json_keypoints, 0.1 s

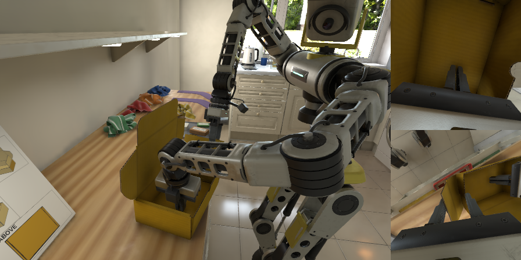R 368 28 128, 12 29 -95, 36 88 31, 45. L 474 211 17, -5 -27 -96, -93 36 -5, 5. Base. Camera 448 740 487, -2 -92 -40, -100 1 2
{"right": {"points": [353.3, -6.0, 242.0, 356.4, 0.0, 117.9, 379.9, 56.7, 138.1]}, "left": {"points": [480.2, 242.8, 132.8, 462.4, 215.0, 16.8, 485.4, 206.2, 18.0]}, "base": [0.0, 0.0, 0.000]}

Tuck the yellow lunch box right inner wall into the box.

{"right": {"points": [352.6, -7.2, 239.1, 355.9, 0.4, 115.1, 379.1, 56.8, 136.0]}, "left": {"points": [479.4, 241.3, 129.3, 459.7, 213.3, 13.4, 485.2, 203.5, 14.7]}}
